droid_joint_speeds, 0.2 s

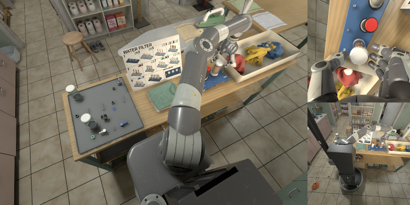R joints 35 81 -69 45 39 99 -125, 476 -624 161, 0 1 -100, 96 29 0, 65, tips 0 -45 176, 30 42 178, 0 43 178, -30 43 178. Torso joints 903. Base. Head -26 60. Camera 0 127 896, 45 -22 -87, -44 -90 0

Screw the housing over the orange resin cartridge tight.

[0.01, -0.11, 0.25, 0.04, -0.21, -0.17, -1.88, 0.57, 0.000, 0.000, 0.000, 0.000, 0.000, 0.000, 0.000, 0.000, 0.000, 0.000, 0.000, 0.000, -0.007, 0.000, 0.000, 0.00, 0.00, 0.00]
